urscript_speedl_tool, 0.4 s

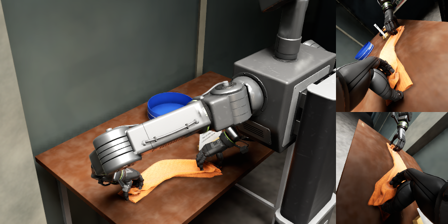R 166 937 1144, -9 100 -1, -99 -9 -14, 49, tips 11 6 104, 18 67 105, 4 67 105, -11 68 102, -23 68 92. L -105 937 1012, 6 100 8, -59 10 -80, 50, tips 12 -5 104, 18 -67 105, 3 -68 105, -11 -67 102, -23 -70 92. Base. Camera 952, 1 52 85, 100 -1 0

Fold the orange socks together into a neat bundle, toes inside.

speedl(in_tool([0.003, 0.016, 0.000, 0.00, 0.00, 0.00]), a=5) # right
rq_move(168) # right
set_thumb([0.000, 0.000, 0.000]) # right
set_index([0.000, -0.015, 0.000]) # right
set_middle([0.000, -0.015, 0.000]) # right
set_ring([0.000, -0.017, 0.000]) # right
set_little([0.000, -0.016, 0.000]) # right
speedl(in_tool([-0.001, -0.016, 0.002, 0.00, 0.00, 0.00]), a=5) # left
rq_move(164) # left
set_thumb([0.000, 0.000, 0.000]) # left
set_index([0.000, 0.015, 0.000]) # left
set_middle([0.000, 0.014, 0.000]) # left
set_ring([0.000, 0.016, 0.000]) # left
set_little([0.000, 0.014, 0.000]) # left
set_base([0.000, 0.000, 0.000])
